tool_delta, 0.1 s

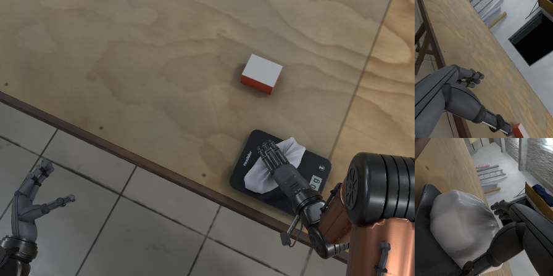R 162 911 242, -5 84 54, -58 -47 67, 81, tips 13 -28 92, 18 107 93, 3 107 94, -11 106 91. L -278 712 166, 74 1 67, 65 -27 -71, 81, tips 13 10 103, 18 -89 104, 3 -89 105, -11 -90 102. Camera 978, 0 94 33, 100 0 0

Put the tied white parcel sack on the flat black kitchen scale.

R497505489t500501501i500499500m500501500r500501499 L500500500
